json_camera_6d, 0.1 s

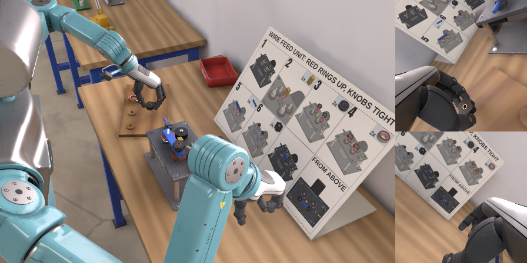R 114 156 716, -2 76 65, 90 -26 34, 33, tips 15 14 125, 15 79 126, 6 44 74. L -153 -89 1207, -2 76 65, -100 -3 0, 22, tips 16 -28 124, 25 -65 125, 6 -64 125. Base. Camera 773, 2 -76 -65
{"right": {"position": [0.114, 0.156, 0.716], "rotation": [-0.429, -0.594, 0.680, 0.903, -0.265, 0.338], "gripper": 0.033, "thumb": [0.015, 0.014, 0.125], "index": [0.015, 0.079, 0.126], "middle": [0.006, 0.044, 0.074]}, "left": {"position": [-0.153, -0.089, 1.207], "rotation": [-0.022, 0.646, -0.763, -1.000, -0.030, 0.003], "gripper": 0.022, "thumb": [0.016, -0.028, 0.124], "index": [0.025, -0.065, 0.125], "middle": [0.006, -0.064, 0.125]}, "base": [0.000, 0.000, 0.000]}

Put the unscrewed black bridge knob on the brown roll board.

{"right": {"position": [0.114, 0.156, 0.716], "rotation": [-0.428, -0.594, 0.681, 0.903, -0.264, 0.338], "gripper": 0.032, "thumb": [0.014, 0.014, 0.125], "index": [0.015, 0.079, 0.125], "middle": [0.006, 0.043, 0.075]}, "left": {"position": [-0.153, -0.073, 1.220], "rotation": [-0.063, 0.645, -0.762, -0.998, -0.057, 0.035], "gripper": 0.007, "thumb": [0.018, -0.048, 0.118], "index": [0.022, -0.054, 0.122], "middle": [0.006, -0.055, 0.122]}, "base": [0.000, 0.000, 0.000]}
